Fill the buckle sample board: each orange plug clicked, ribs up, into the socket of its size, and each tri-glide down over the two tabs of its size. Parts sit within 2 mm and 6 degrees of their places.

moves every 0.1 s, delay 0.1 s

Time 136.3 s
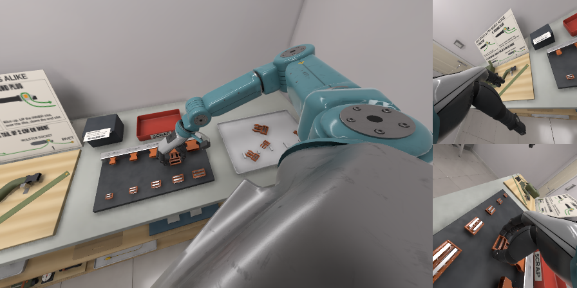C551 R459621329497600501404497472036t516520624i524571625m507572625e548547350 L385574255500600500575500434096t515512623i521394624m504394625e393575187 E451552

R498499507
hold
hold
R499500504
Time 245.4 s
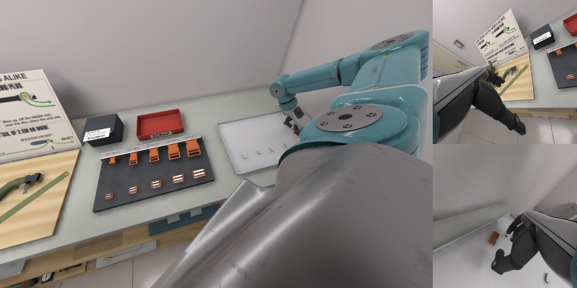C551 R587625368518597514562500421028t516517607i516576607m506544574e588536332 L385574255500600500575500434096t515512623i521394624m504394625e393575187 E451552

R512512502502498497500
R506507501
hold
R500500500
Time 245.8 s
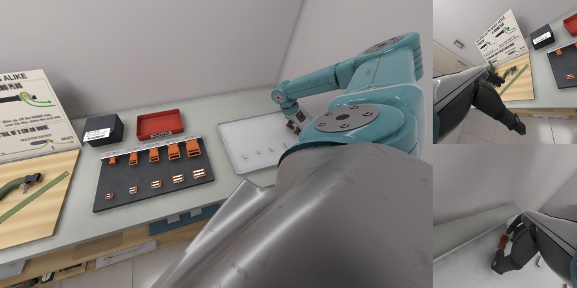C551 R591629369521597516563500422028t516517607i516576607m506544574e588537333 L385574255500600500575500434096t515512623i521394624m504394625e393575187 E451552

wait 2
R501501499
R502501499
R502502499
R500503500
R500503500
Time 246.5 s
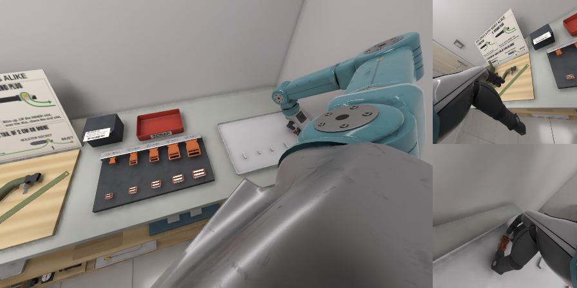C551 R591629368521597516563499422028t516517607i516576607m506544574e587537333 L385574255500600500575500434096t515512623i521394624m504394625e393575187 E451552

hold
hold
R500500500
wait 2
Rt500506499i500495500
hold
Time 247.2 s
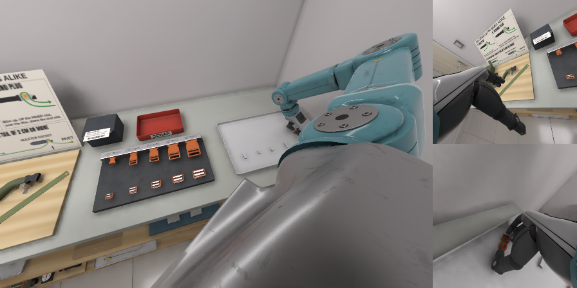C551 R591630368521597516563500422027t516518607i516576607m506544574e587537333 L385574255500600500575500434096t515512623i521394624m504394625e393575187 E451552

hold
Ri500495500
Ri500495500
Ri501495500
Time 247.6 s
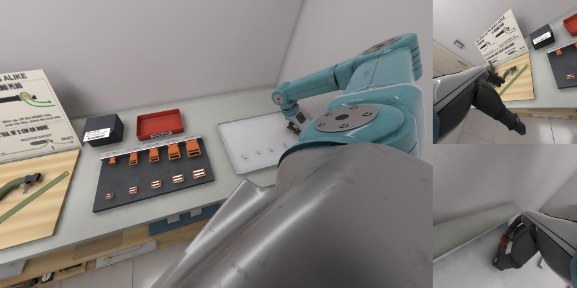C551 R591630368521597516563500422019t516523606i517569608m506544574e587537333 L385574255500600500575500434096t515512623i521394624m504394625e393575187 E451552

Rt500497500i500499500
Rt500501500i500499499m500500498
Rm500500497
Rt500503500i500497499m500500497
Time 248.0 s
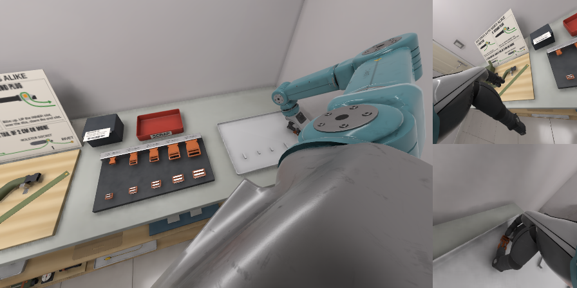C551 R591630368521597516563500422019t516522606i517569607m506544572e587537333 L385574255500600500575500434096t515512623i521394624m504394625e393575187 E451552

Rm500500497
Rm500500497
Ri501496499m500500497
R499501500m500500497
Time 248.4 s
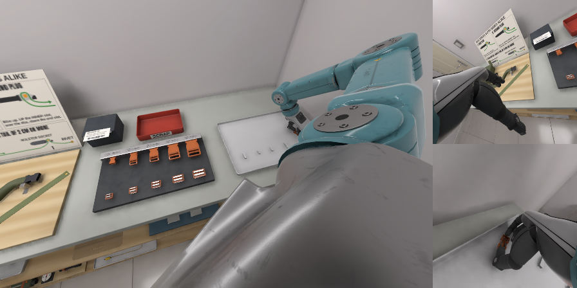C551 R591630368521597516563500422019t517523607i517569608m506544569e587537333 L385574255500600500575500434096t515512623i521394624m504394625e393575187 E451552

R497501499
R494500499
R491499499
R489499500
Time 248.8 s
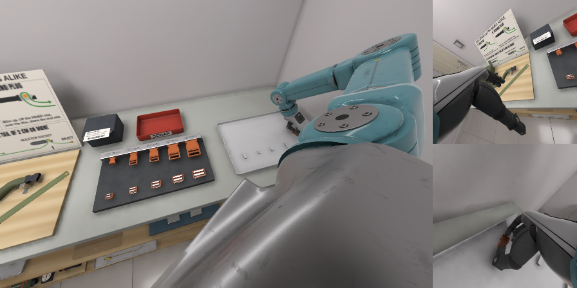C551 R589630368520597516563500422019t517523607i517569608m506544567e587537333 L385574255500600500575500434096t515512623i521394624m504394625e393575187 E451552

R488499500
R487499499
R486500499
R485501499
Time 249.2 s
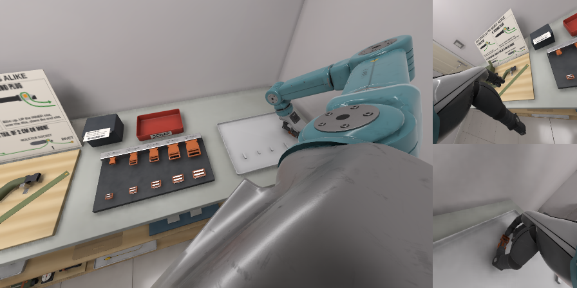C551 R583629368521597516563500422019t517523607i517569608m506544567e586539334 L385574255500600500575500434096t515512623i521394624m504394625e393575187 E451552

R486501499
R487500499
R487500500
R487501500
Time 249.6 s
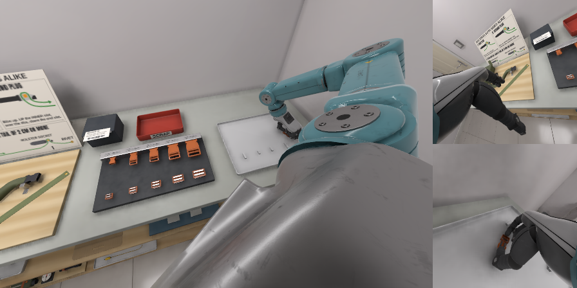C551 R577629367521596516563500422019t517523607i517569608m506544567e584540336 L385574255500600500575500434096t515512623i521394624m504394625e393575187 E451552

R488501499
R491501499
R494500500
R496500501
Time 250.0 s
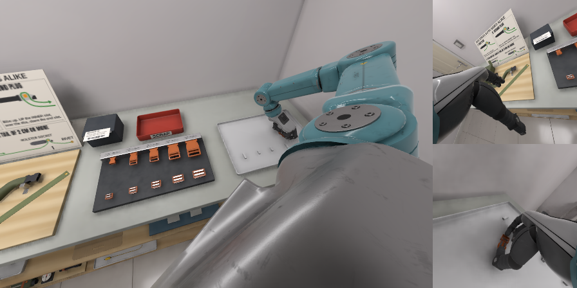C551 R573630367521597516563500422019t517523607i517569608m506544567e582542337 L385574255500600500575500434096t515512623i521394624m504394625e393575187 E451552

hold
hold
hold
R501502500
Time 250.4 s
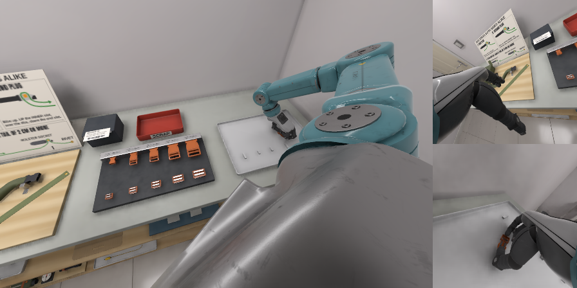C551 R573630367521597516563500422019t517523607i517569608m506544567e582542337 L385574255500600500575500434096t515512623i521394624m504394625e393575187 E451552

R501503500
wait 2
Rt500501499i500498499
Rt499500500i500499500
Rt500499500i500501500
Rt500498500i500502500
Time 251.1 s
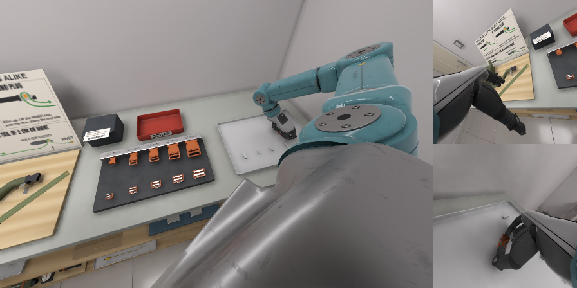C551 R573630367521596516563500422019t517522606i517569608m506544567e582542337 L385574255500600500575500434096t515512623i521394624m504394625e393575187 E451552

Rt500497500i500503500
Rt499496501i499503500
Rt499494501i499506500m500500503
Rt497496501i499506500m500500505
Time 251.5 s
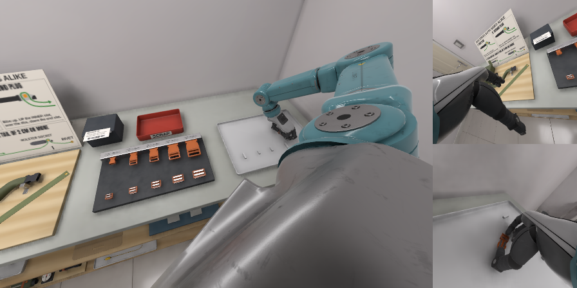C551 R573630367521597516563500422025t517519607i517573608m506544567e582542337 L385574255500600500575500434096t515512623i521394624m504394625e393575187 E451552

Rt497496501m500500506
Rt499497500i500501500
Rm500500503
hold
hold
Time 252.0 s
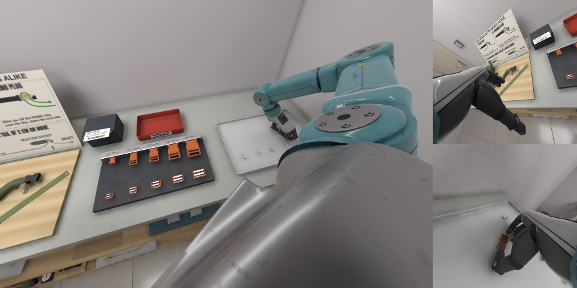C551 R573630367520597516563500422029t516516607i516577608m506544574e582542337 L385574255500600500575500434096t515512623i521394624m504394625e393575187 E451552

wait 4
R499499501
R499496501
R500494500t500500499
R500494500t501501500
Rt501502500
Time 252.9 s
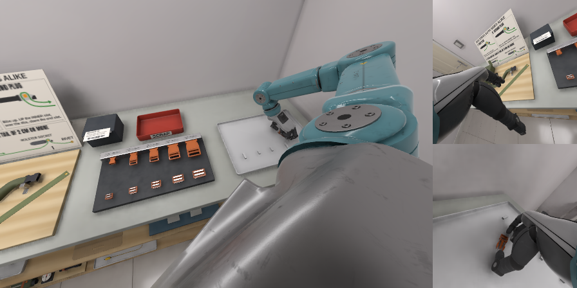C551 R573628367520597516563500422030t515515607i516577608m506544574e583541337 L385574255500600500575500434096t515512623i521394624m504394625e393575187 E451552

R500499500
hold
hold
R501499500500502500500t500506499i500495500
R501499500500505501500
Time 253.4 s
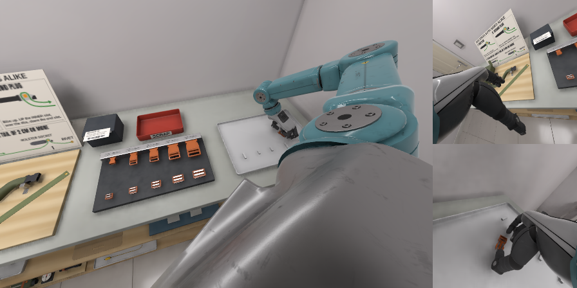C551 R573628367521597516563500422028t516517607i516577608m506544574e583541337 L385574255500600500575500434096t515512623i521394624m504394625e393575187 E451552

R500499500500509502500i500495500
R499499500500512502500i501496500
R500499500500514503500
R501499500500515503500i500498500
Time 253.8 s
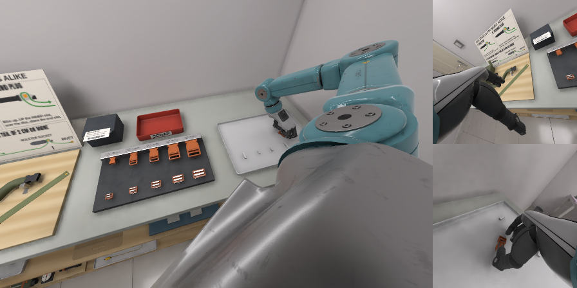C551 R573627367520597513551501414019t516523606i517570608m506544574e583541337 L385574255500600500575500434096t515512623i521394624m504394625e393575187 E451552

R501499500500516503500t500501500i500496499m500500499
R500500501500517503500t501500500i500499500m500500501
R501500501501517503500t500501500i500498499m499500500
R501499500501516503500t501501500i500502500m500500501
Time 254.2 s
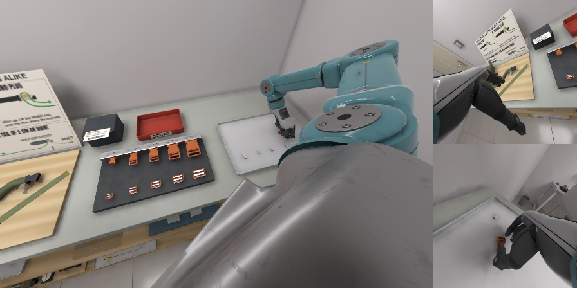C551 R573627367518598509528503404017t517523606i517568607m506544574e583541337 L385574255500600500575500434096t515512623i521394624m504394625e393575187 E451552

R501499500500516503500
R501500500500516504500
R500501500500516504500
R501500500500517503500
